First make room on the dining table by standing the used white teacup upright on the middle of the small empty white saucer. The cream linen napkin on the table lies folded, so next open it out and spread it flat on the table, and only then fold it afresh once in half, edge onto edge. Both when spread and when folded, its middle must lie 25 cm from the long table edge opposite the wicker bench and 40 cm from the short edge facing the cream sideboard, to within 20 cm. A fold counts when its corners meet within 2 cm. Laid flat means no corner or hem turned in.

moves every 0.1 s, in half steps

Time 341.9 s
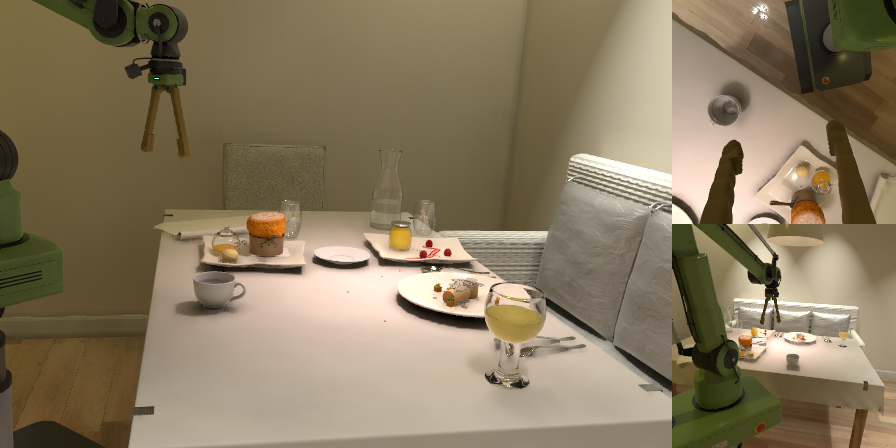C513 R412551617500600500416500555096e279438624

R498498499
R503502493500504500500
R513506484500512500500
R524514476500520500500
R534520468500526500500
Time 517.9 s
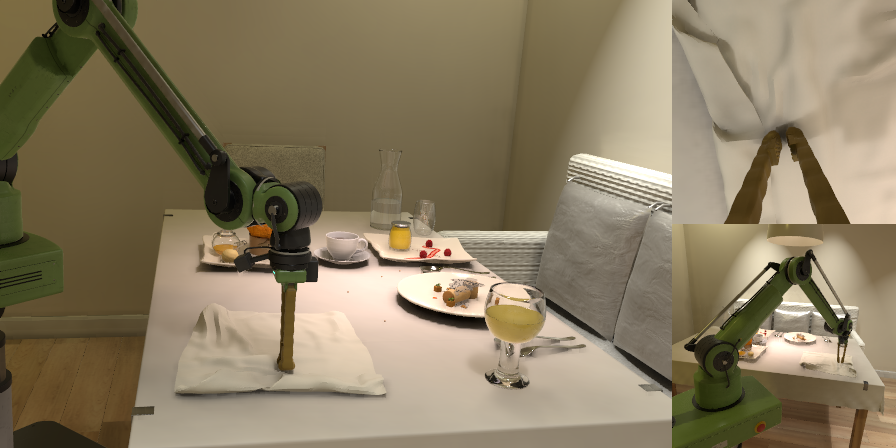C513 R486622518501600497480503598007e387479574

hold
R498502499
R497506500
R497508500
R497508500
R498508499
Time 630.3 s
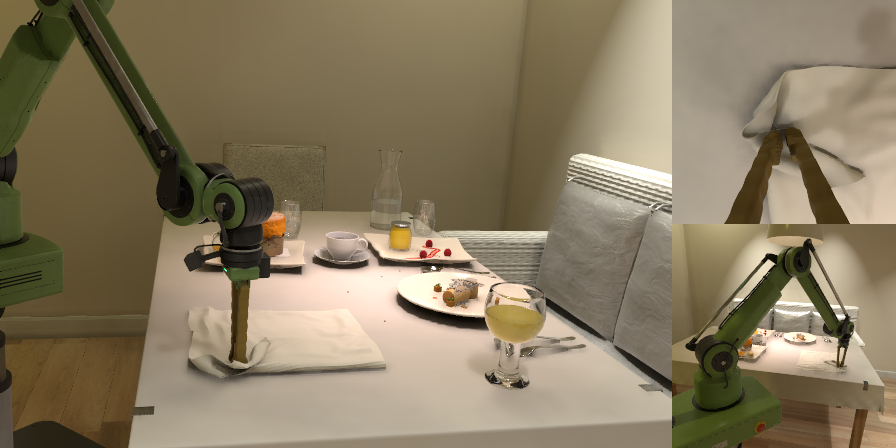C513 R467621517500600500464500593004e378471573

hold
R500504497
R500504497
R500504497
R498502499
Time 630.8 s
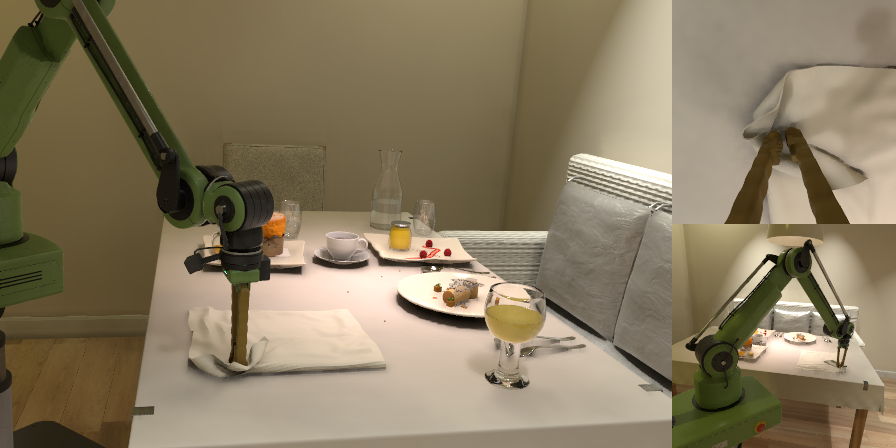C513 R467622517500600500464500593004e378472572

R500504500
R500504500
R498504499
R498498499
hold
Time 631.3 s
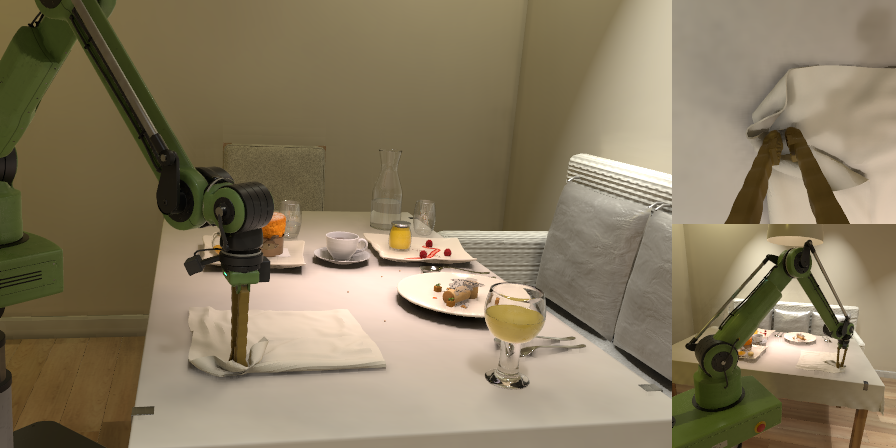C513 R467623517500600500464500593004e379472572

hold
hold
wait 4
R498502499
R496502502
R491502505500502500500
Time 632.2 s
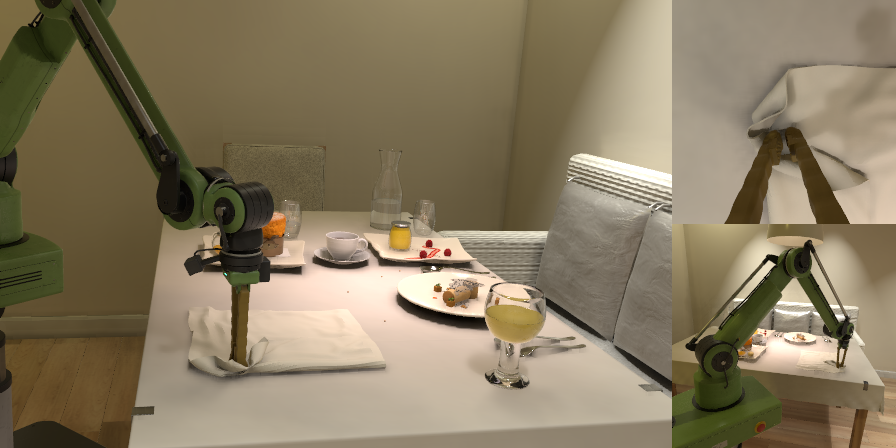C513 R467623517500600500464500593004e379472572

R481502511500504500500
R476500514500504500500
R472500516500506500500
R472500519
R471500520502506501500
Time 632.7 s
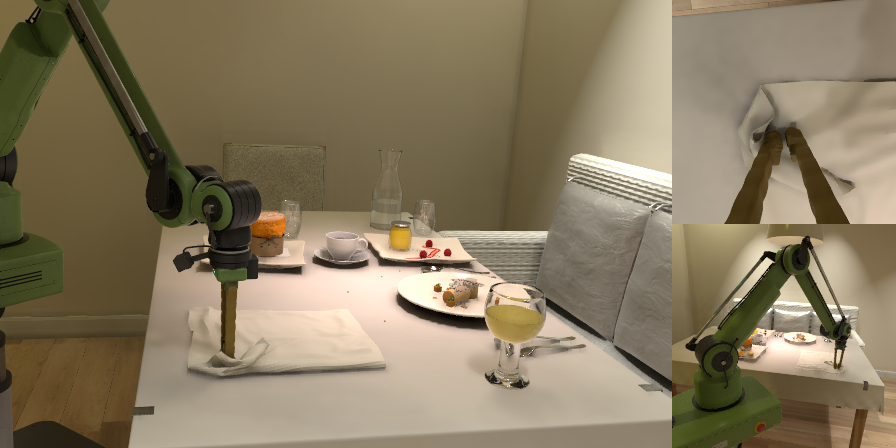C513 R461623521500600500468500595004e376469574

R472500521502506501500
R475502518500506500500
R474502520500504500500
R475502521502506501500
R477500522502506501500
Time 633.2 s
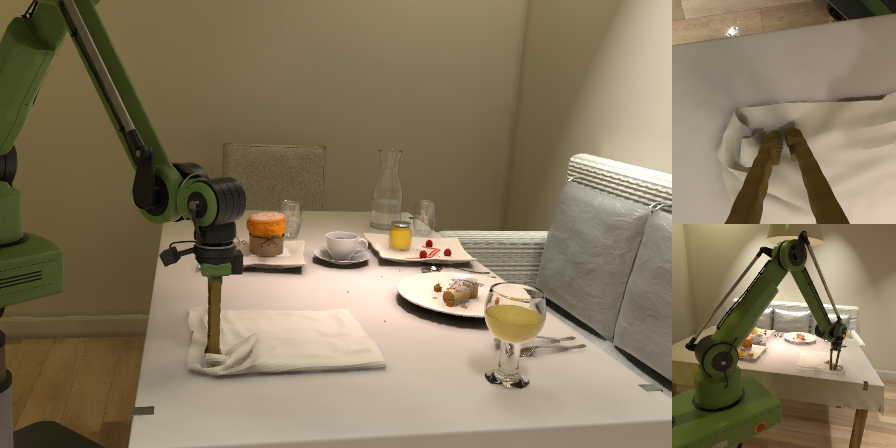C513 R454623527500600500473500596004e373465577

R477500525500506500500
R477502525500504500500
R480500525502504501500
R480500525502506501500
R482502522
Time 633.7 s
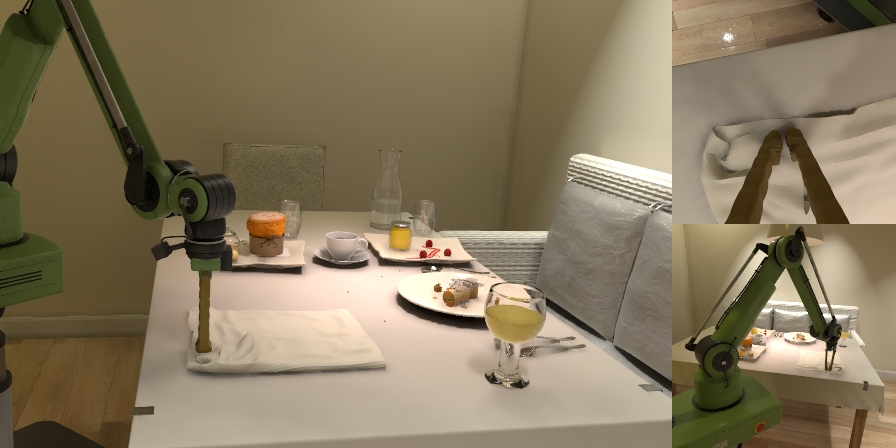C513 R449623534500600500477500597004e370462580

R486500517500504500500
R492500509
hold
hold
hold
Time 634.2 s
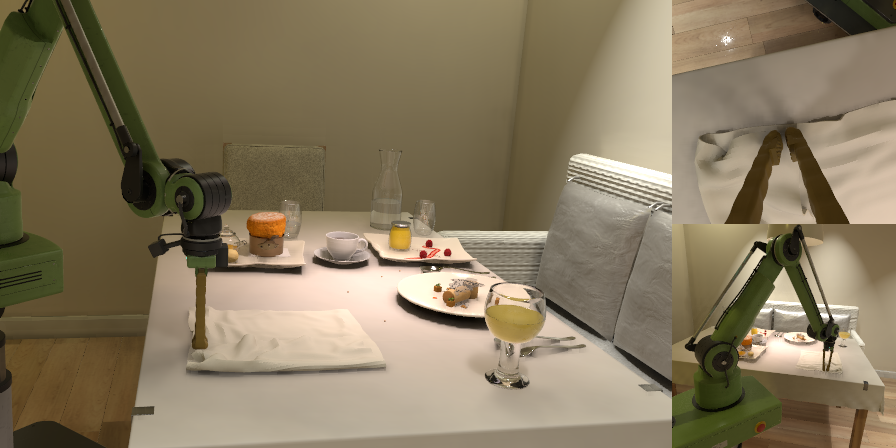C513 R447623537500600500479500598004e369461582

R497502503
R496500512
R492500522500502500500
R492502529
R491500534501502498500
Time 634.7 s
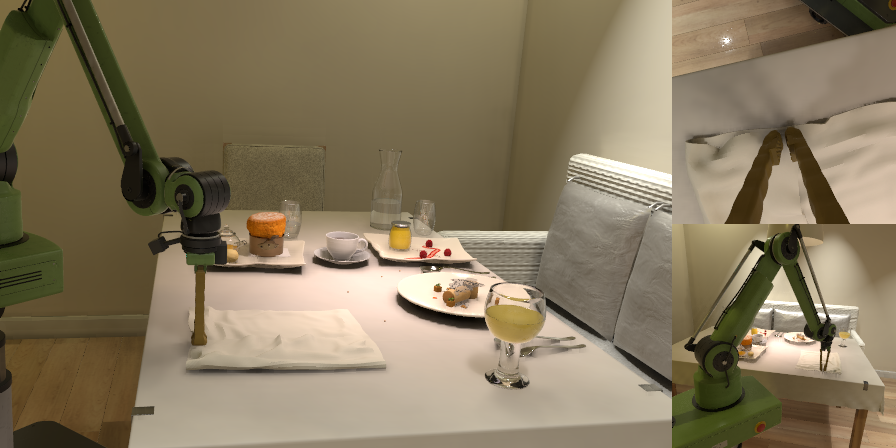C513 R446623542500600499480501598004e369460583

R490500535503502500500
R488500537502502501500
R490500535500502500500
R490500535500502500500
R490500535
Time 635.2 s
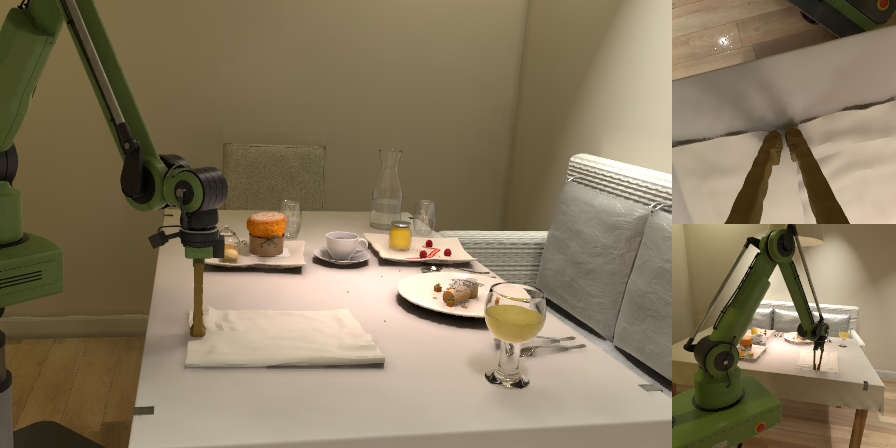C513 R443623551500600499482500598004e367457588

R490500535502502501500
R488500537503504500500
R490500531
R494500521500502500500
R497502510
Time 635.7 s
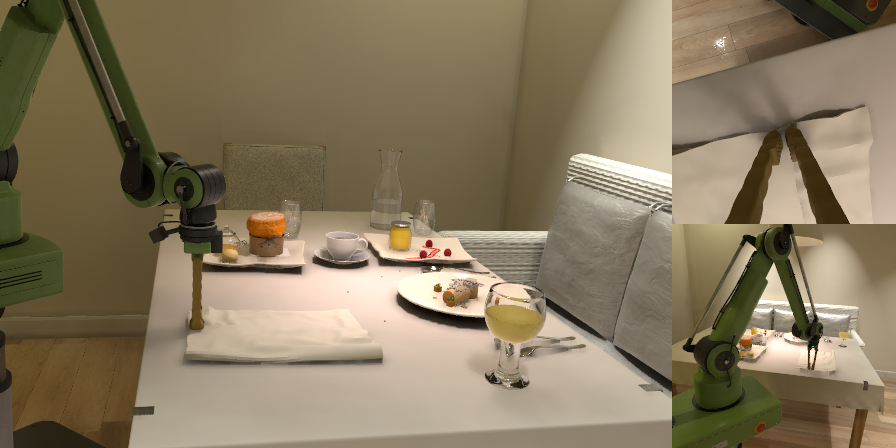C513 R441623559500600500484500599004e366456592

hold
R497500500
hold
hold
hold
hold
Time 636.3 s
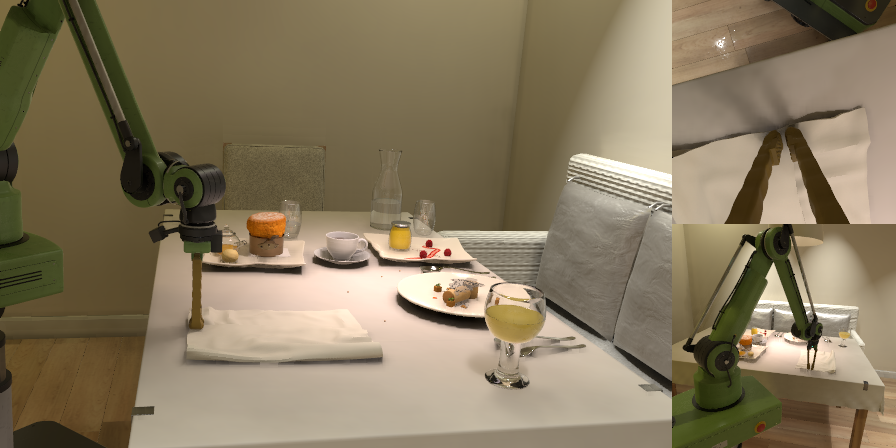C513 R441623560500600500484500599004e366455592

R500500503
R497500510
R494502521
R493500528
R492500532
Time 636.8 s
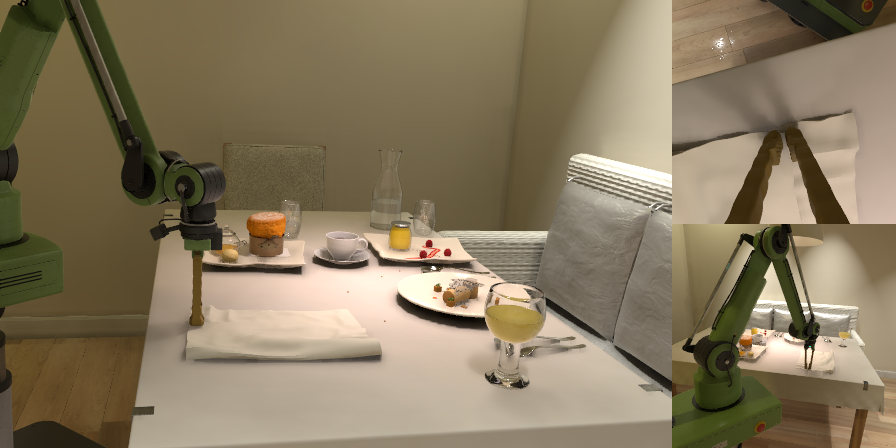C513 R440623565500600500484500599004e366455594

R492500532
R492500532
R492500532
R490500531
R492500532
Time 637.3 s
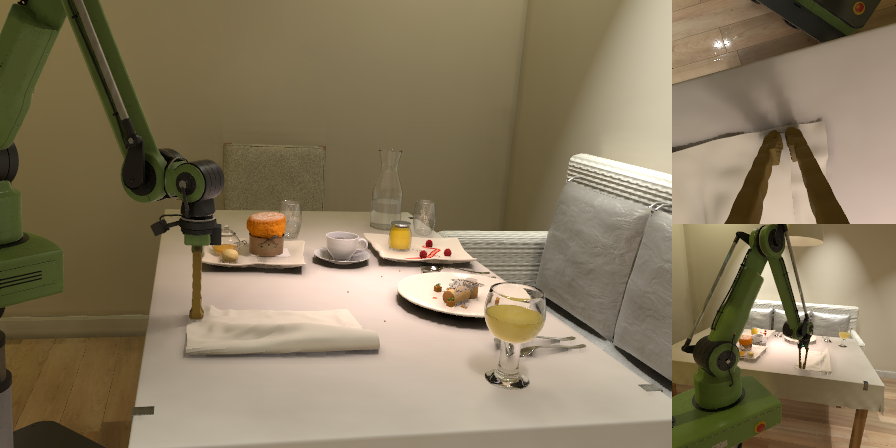C513 R438623573500600499484501599004e365453598

R492500532
R491500534
R490500528
R495500519
R497500510
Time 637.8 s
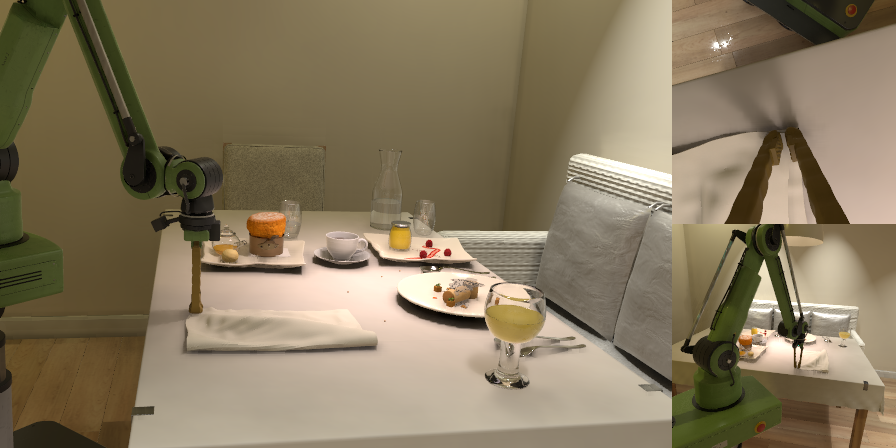C513 R437623581500600499484500599004e364452602

hold
hold
hold
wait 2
R500500500
R499502504
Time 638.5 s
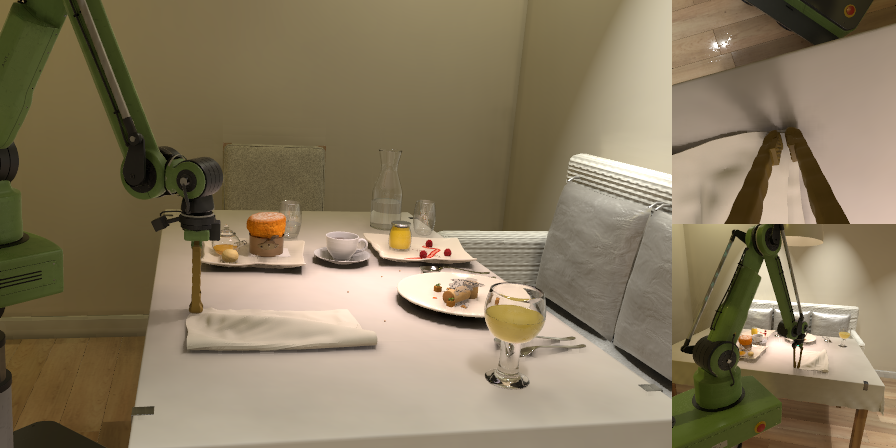C513 R437623581500600500484500599004e364452602

R498502506
hold
hold
hold
hold
R498484499
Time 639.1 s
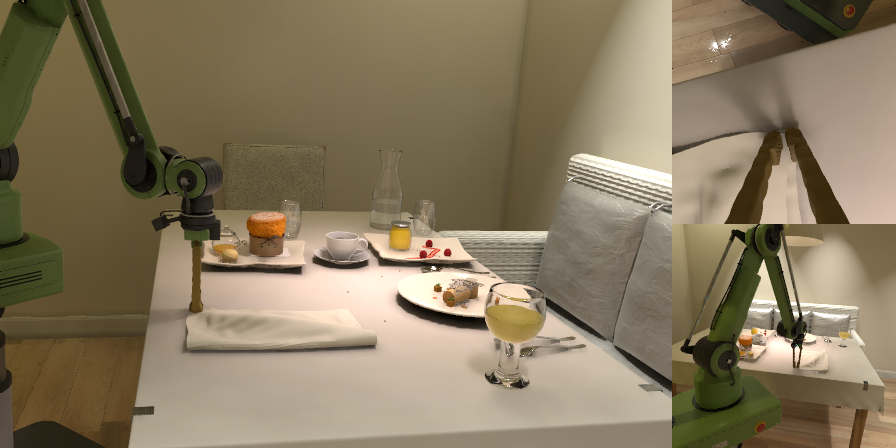C513 R437623582500600500484500599004e364452602

R504464498
R519452495501504498500
R540450491501506498500
R559460491500508500500
R572470491500506500500
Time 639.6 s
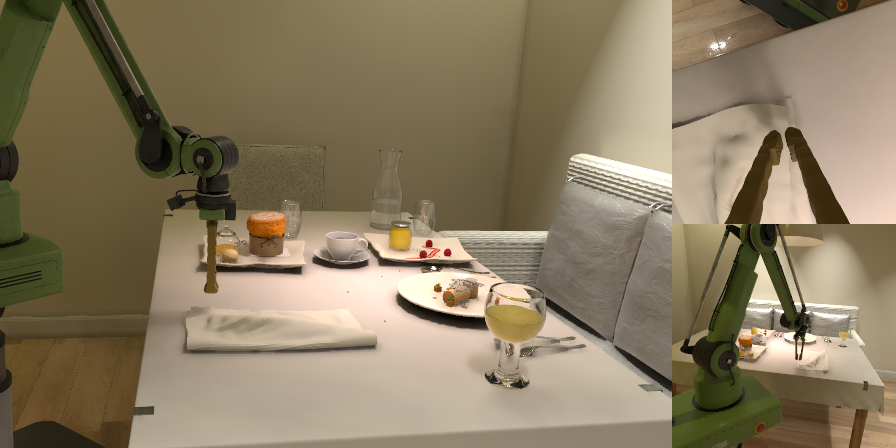C513 R446612581500600500489500599004e358449605

R581482489500506500500
R581486489
R578490489501504498500
R576490489500506497500
R576494489500506497500
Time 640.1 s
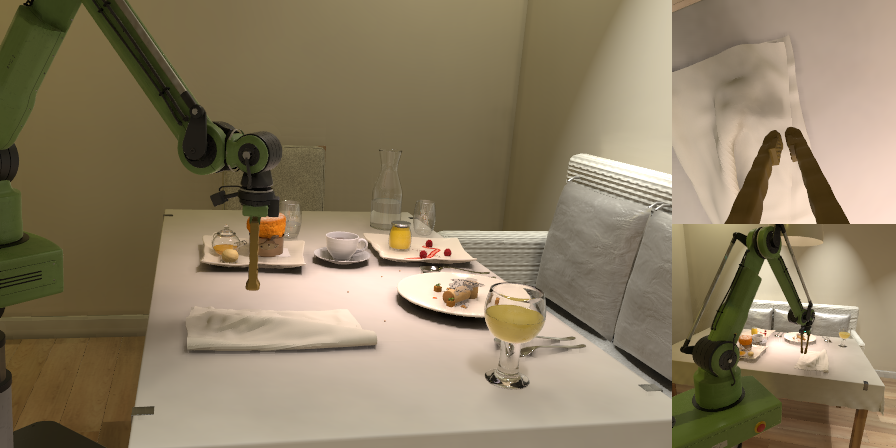C513 R467609578499600500493500600004e368454603

R580498490498506499500
R580502487500506500500
R578504486501506498500
R578506486500508497500
R580508487500508497500
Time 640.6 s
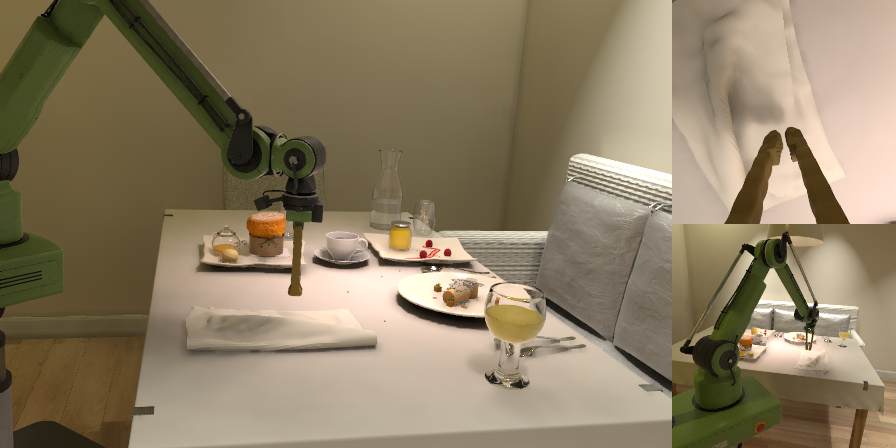C513 R488610575499600500500500600004e380462601

R576512489500508497500
R574518488501506498500
R574520485500506500500
R571520483498506499500
R557518487500506497500
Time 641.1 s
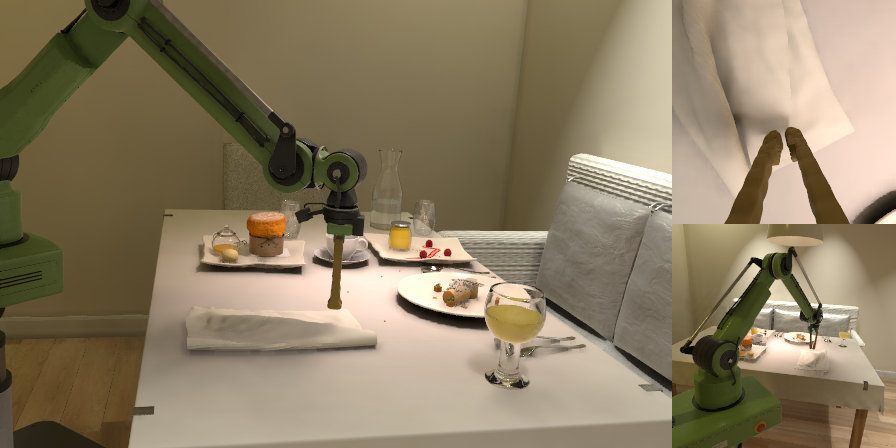C513 R508615572499600500505500600004e393475598

R539514493500504497500
R518508494
R505502497
hold
hold
hold
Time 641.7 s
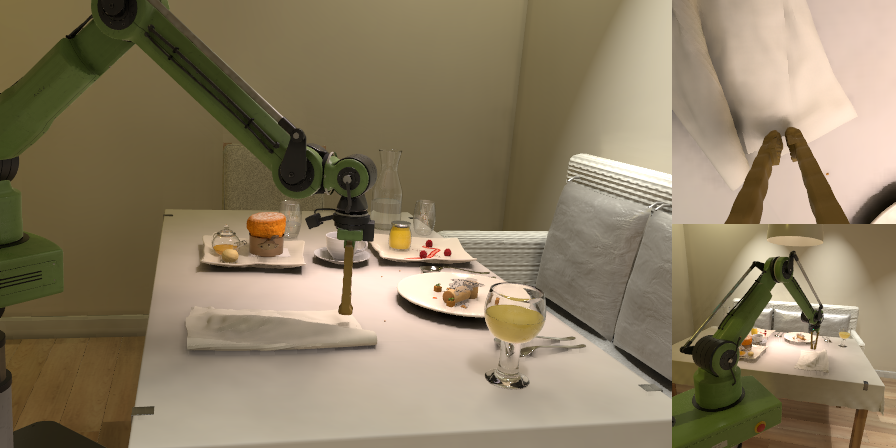C513 R511616571500600500507500600004e397478598

hold
R498498499
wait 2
R498508499
R497518500
R498524499
R498520499
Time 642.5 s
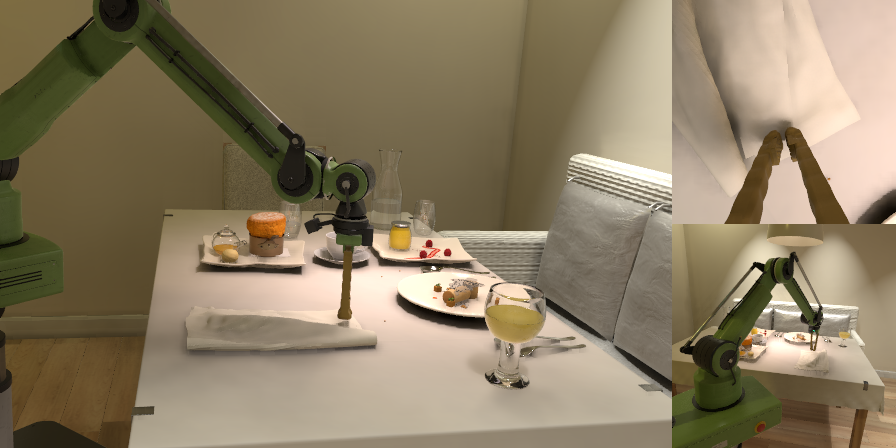C513 R511619571500600500507500600004e398480598

R500512497
hold
hold
R498500499
hold
R500502500
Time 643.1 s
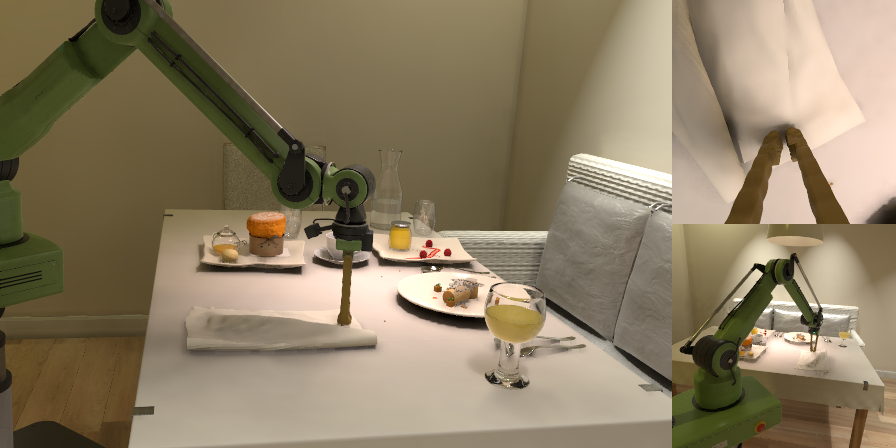C513 R511621571500600500507500600004e398481597

R501502498
R501504498
hold
R498502499
R498502499
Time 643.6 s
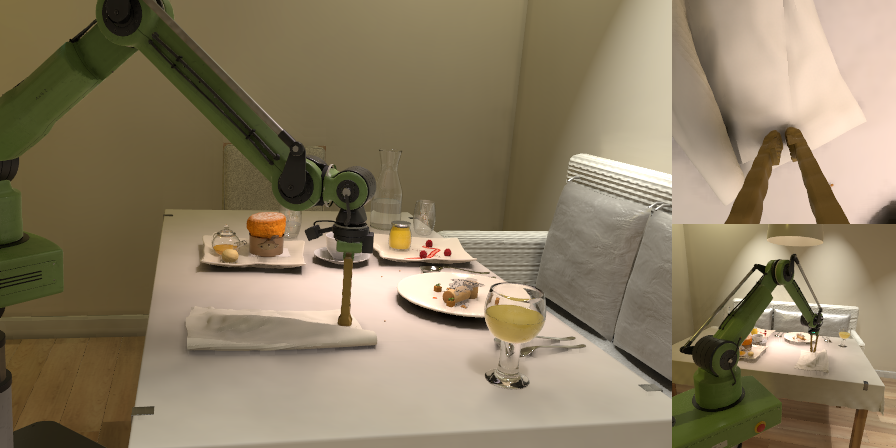C513 R511622571500600500507500600004e399481597

R497504497
R498504499
R498504499
R498504499
R497504497
R498498499
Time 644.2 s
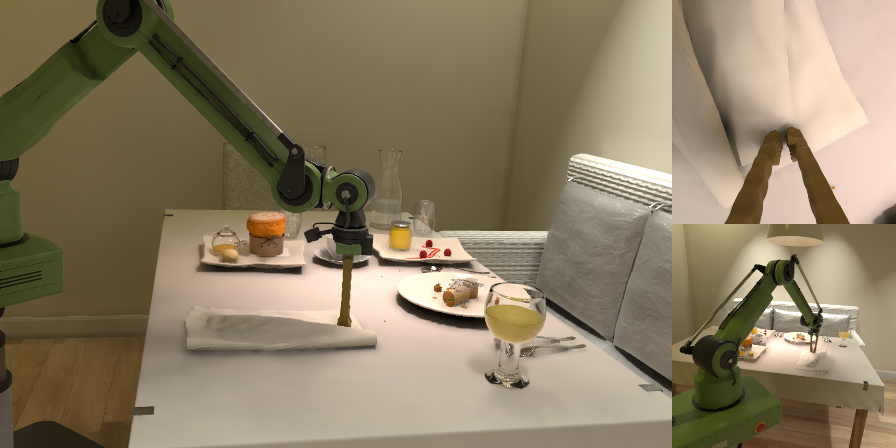C513 R511623571500600500507500600004e399482597

hold
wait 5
R498500499
R499500502
R499502507500496500500
R500502516500492500500
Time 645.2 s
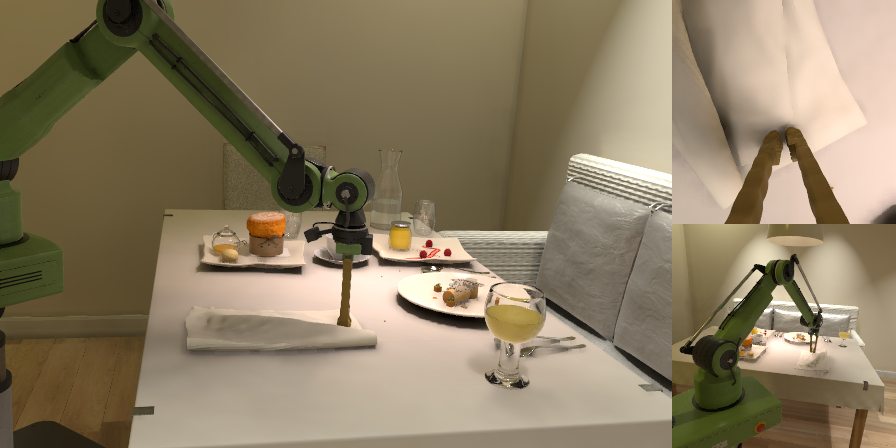C513 R511623572500600500506500600004e399481597

R500500523500490500500
R499500527500488500500
R497500529502486501500
R497500529502486501500
R497500529500488500500
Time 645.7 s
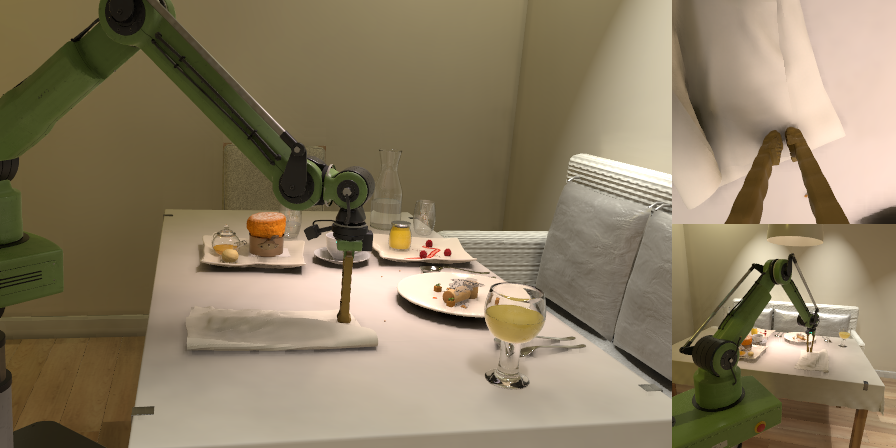C513 R511623579499600500495500600004e399481601

R497500529501488498500
R496500527501490498500
R496500527500490500500
R496500527500490500500
R494500526502492501500
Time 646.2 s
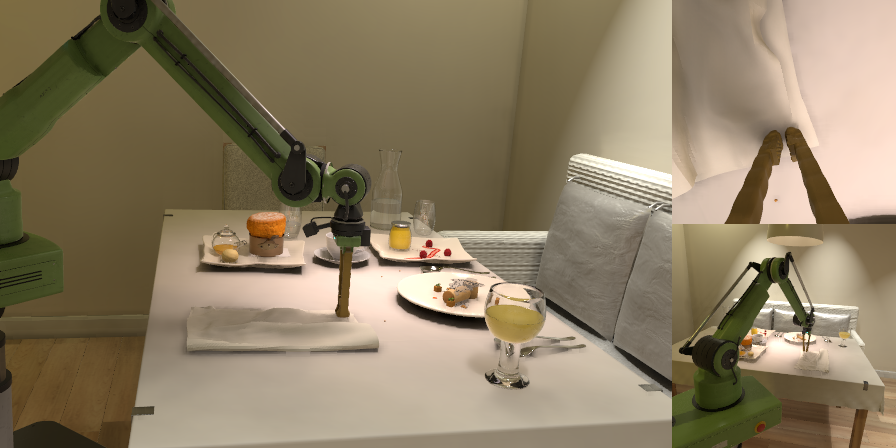C513 R510623587500600500485500599004e398479604

R494500526502492501500
R496500525500492500500
R495500519500494500500
R495500509500496500500
R497500503
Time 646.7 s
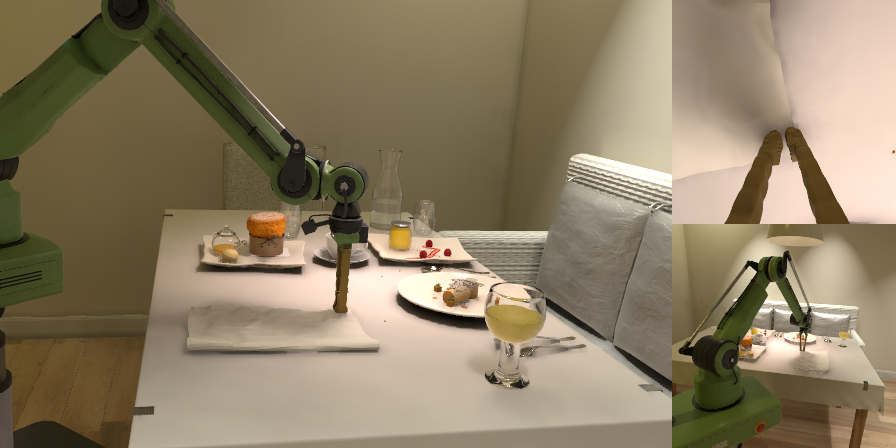C513 R509623592500600500479500598004e398478607

hold
hold
hold
R500480500500500500505
R498460499500500500520
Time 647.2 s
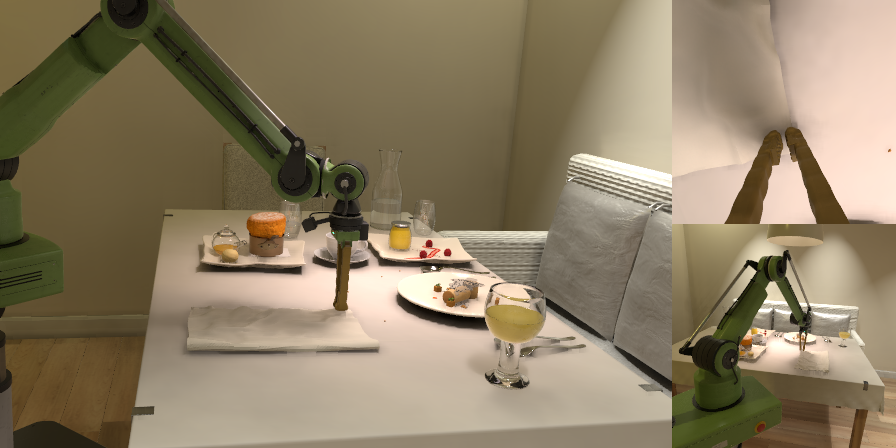C513 R509621593500600500479500598006e397477607

R486440499
R471434495501500498527
R448436491
R432448486500500500522
R426456484
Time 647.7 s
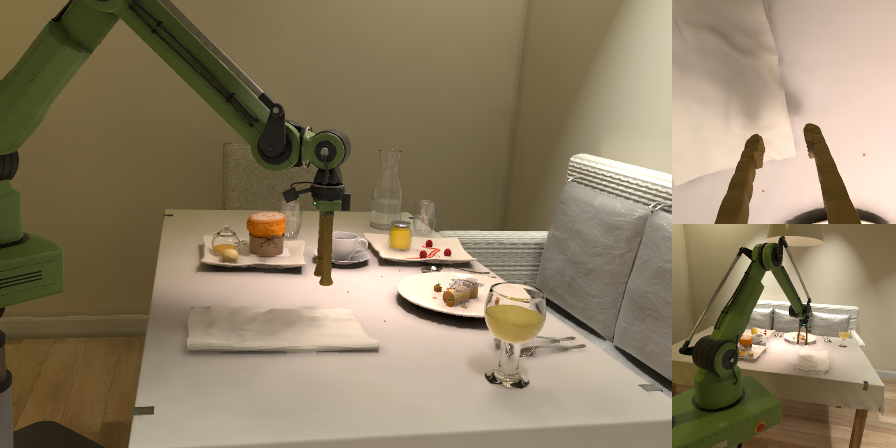C513 R498606591500600500479500598051e385465608

R423460484502500501516
R422462486
R421462490499500502513
R421460493499500502500
R419460491502500501512
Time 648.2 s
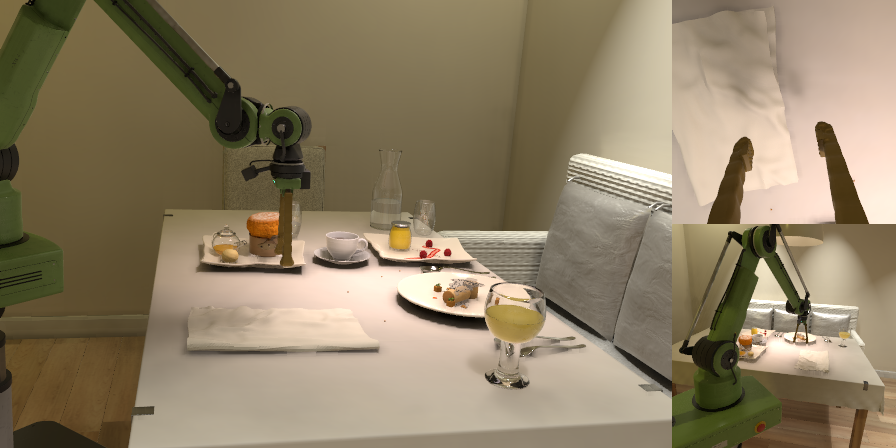C513 R477596589500600500479500598076e367453609

R419464489502500501500
R420468487499500502512
R423472487
R423478487502500501506
R438484488502500501500
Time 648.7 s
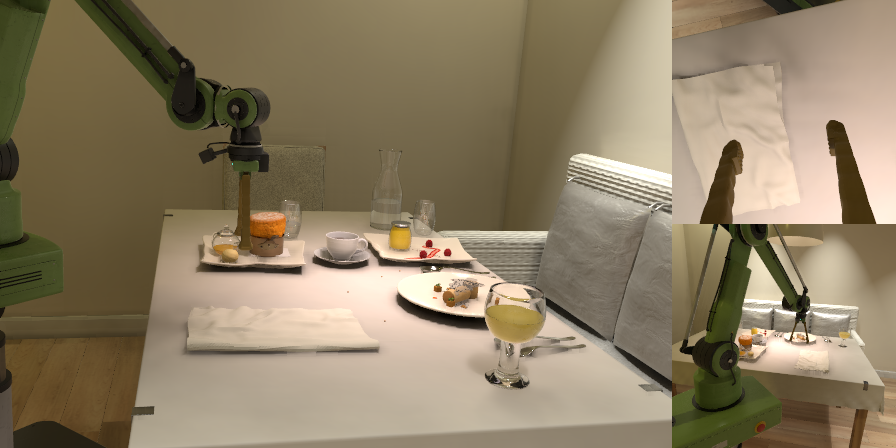C513 R457589586500600501479500598096e349444610

R455488489
R477494494
hold
hold
hold
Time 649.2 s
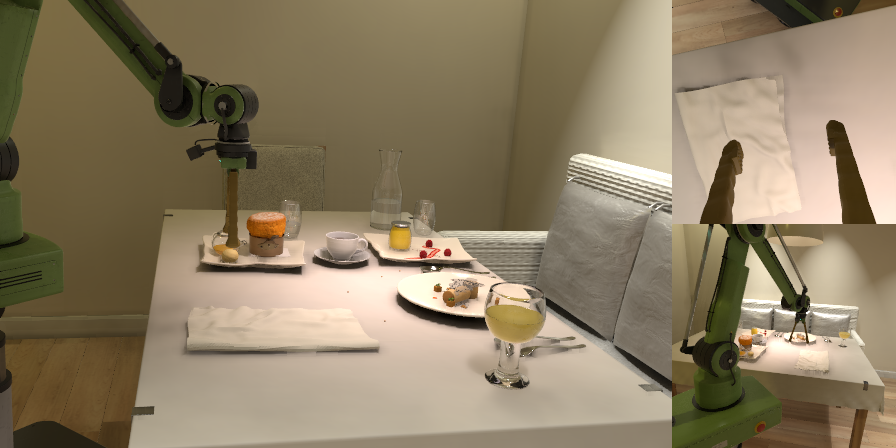C513 R453588585500600500479500598096e344442611

R494508495500500500491
R488520490500500500476
R480530486500502500500
R474536484500502500460
R471540485500502500500
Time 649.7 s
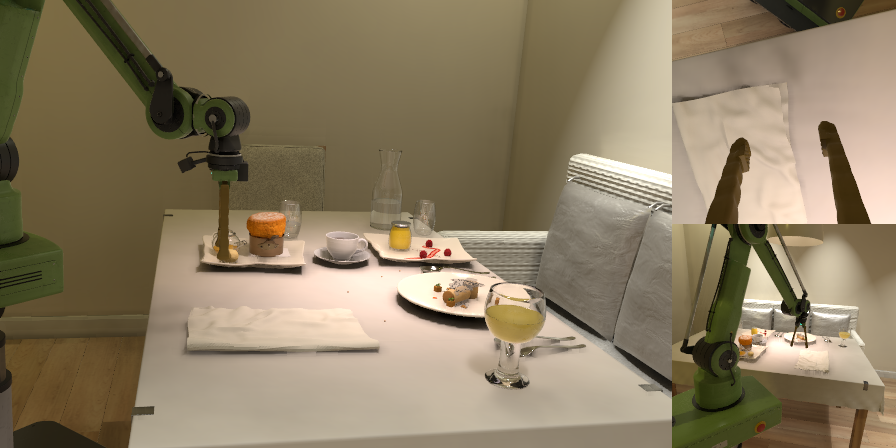C513 R448595583500600500480500598075e346443609

R473544486500502500461
R477544487
R481546485499502502462
R483546486
R485548490502502501473
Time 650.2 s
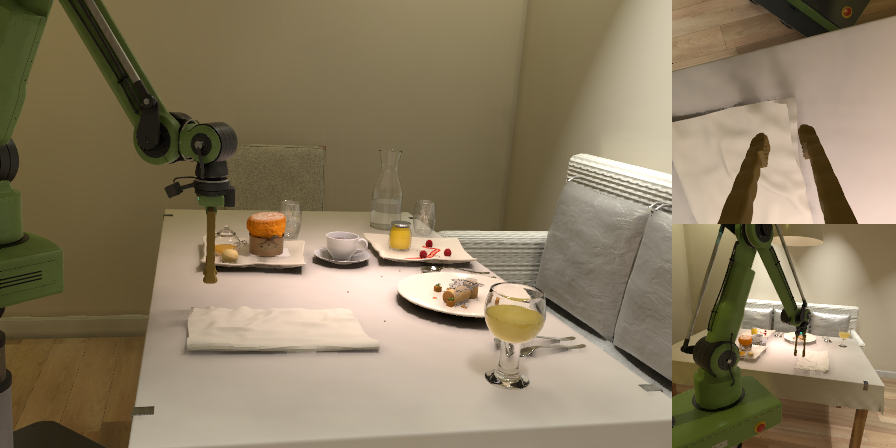C513 R443607580500600500482500598030e352446606

R486546491502504501500
R489546491500504500484
R491548492
R492546491
R495534491
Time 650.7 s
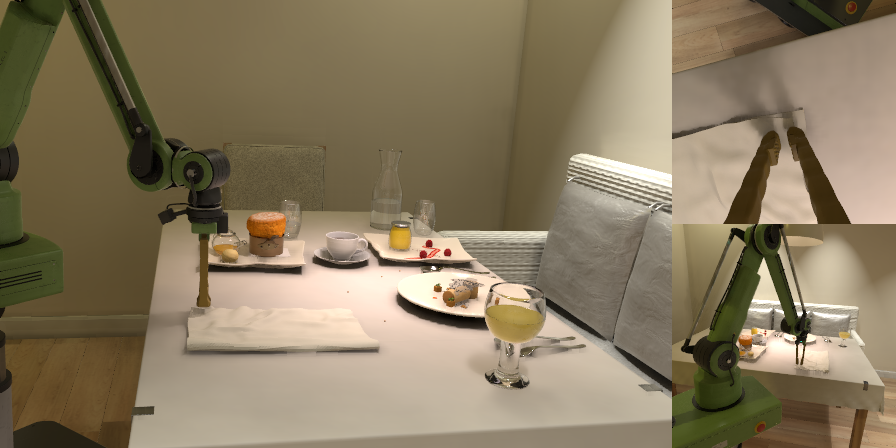C513 R441620578500600500484500599009e362451602

R495522493
R498512496
R500504497500502500503
R500500497500502500497
hold
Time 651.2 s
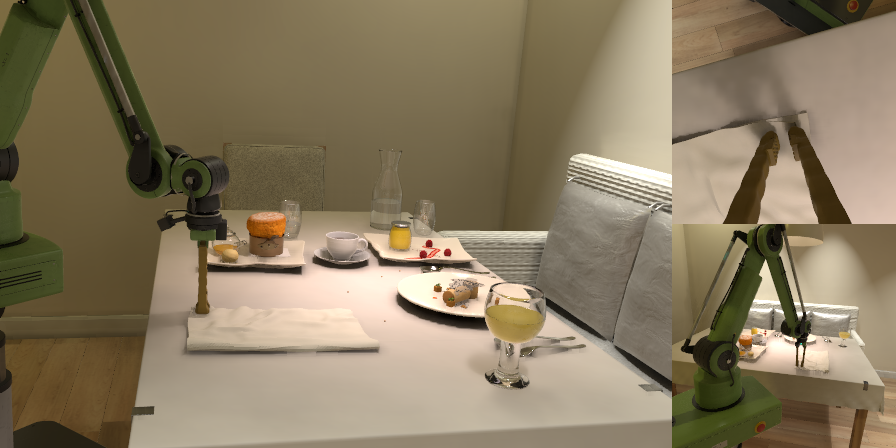C513 R441622577500600500485500599012e364452601

R498498499500500500496
R498498499
hold
hold
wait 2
R498502499
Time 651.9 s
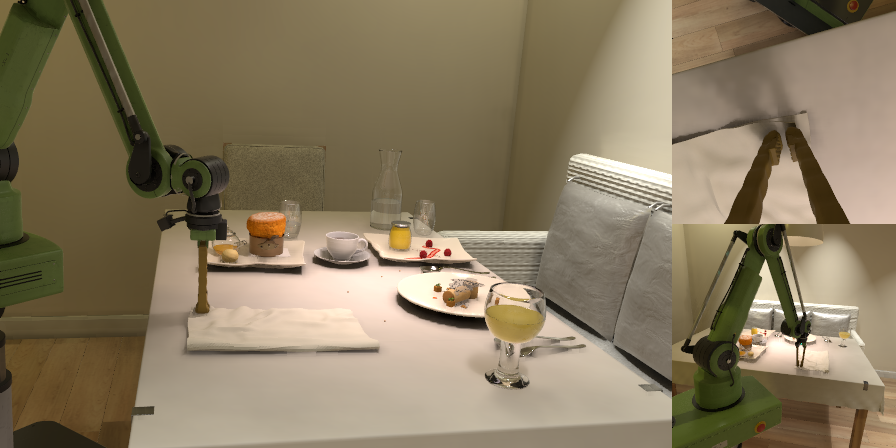C513 R441622577500600500485500599005e364452601

hold
R498504499
hold
R500504497
R500504497
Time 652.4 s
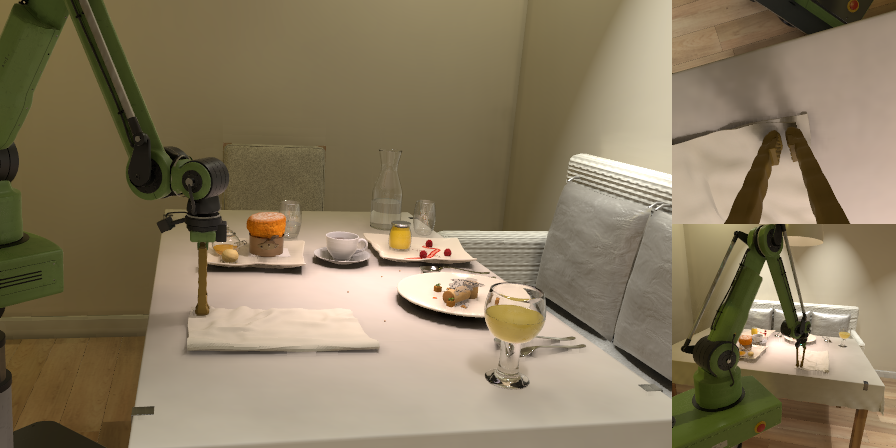C513 R440623577500600500485500599005e365453600

R501504498
R500504500
R498498499
hold
hold
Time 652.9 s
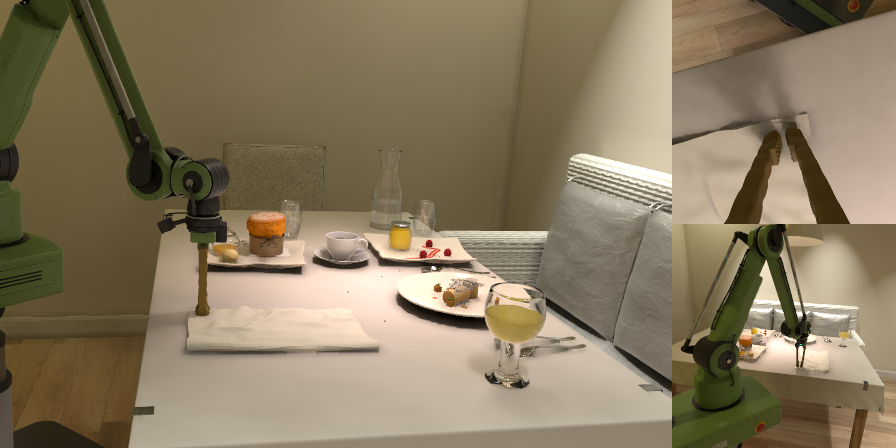C513 R441623577500600500485500599005e365453600

R500500497
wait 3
R497500500
R496502502
R496502505
R496500505
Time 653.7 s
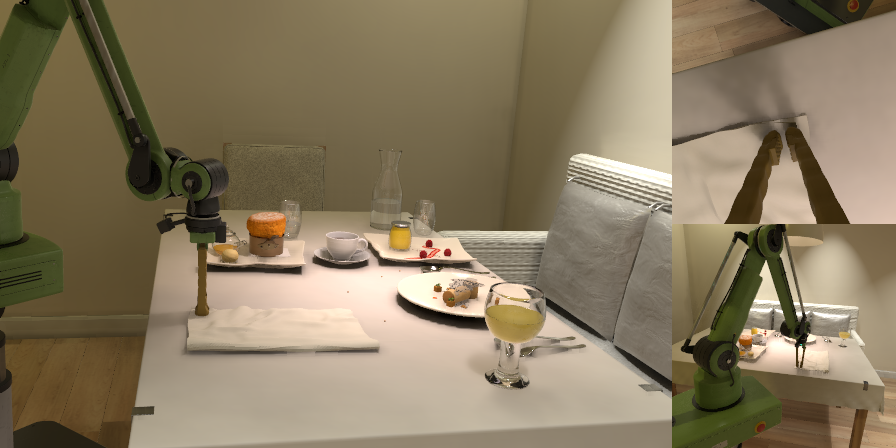C513 R440623578500600500485500599005e365453600

R493500505
R493502505
R493500505
R495500506
R493502505
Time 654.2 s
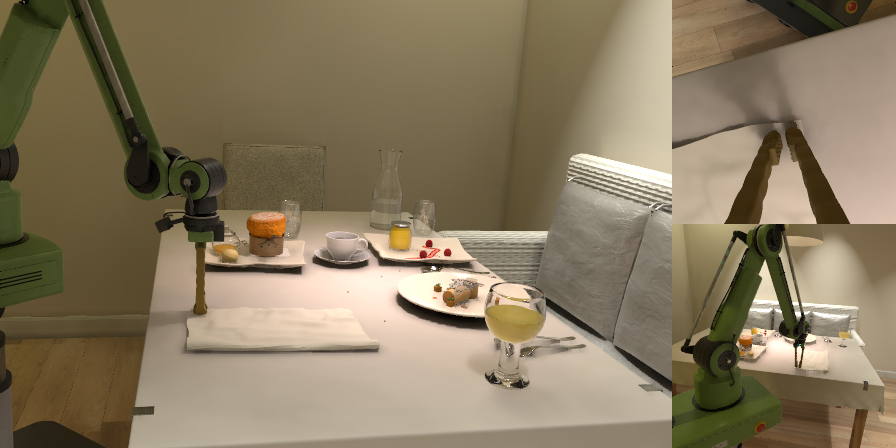C513 R439623580500600500485500599005e365452601

R495500503
R495500503
hold
hold
hold
R500490500
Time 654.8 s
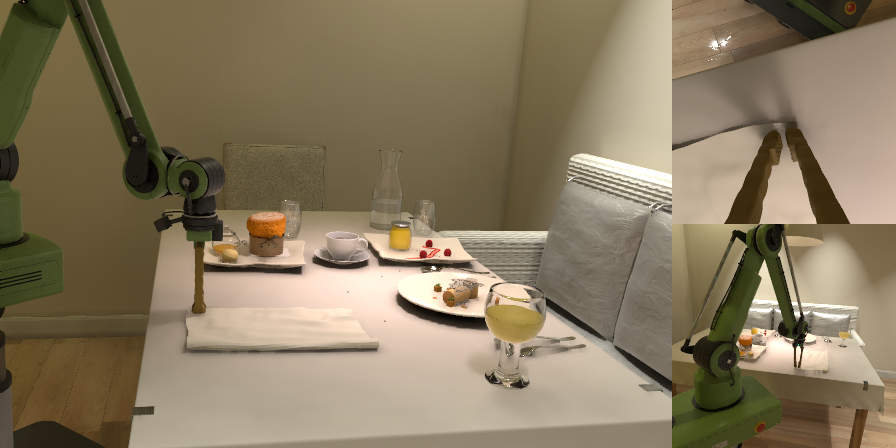C513 R438623580500600500485500599005e364452602

R499476502502500501508
R499460502
R500452500500500500526
R503448500
R507448501500500500530
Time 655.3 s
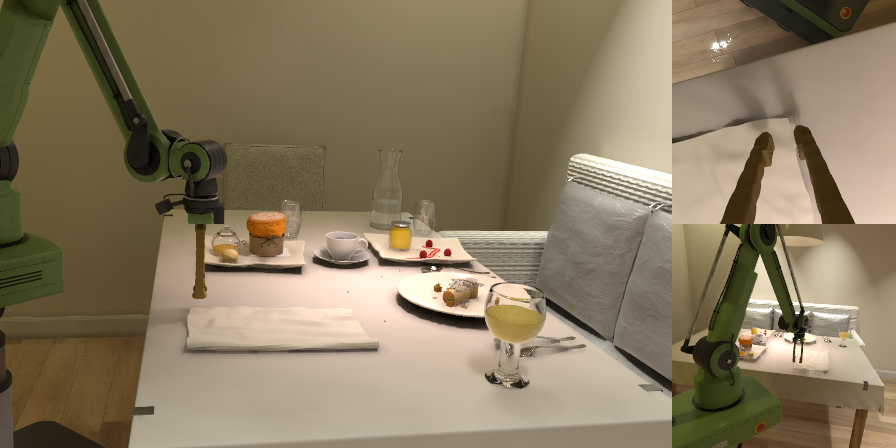C513 R439613581500600500485500599029e356447605

R510448500
R512450502500500500524
R513452503500498500500
R516456503501498498516
R519456505500496497500
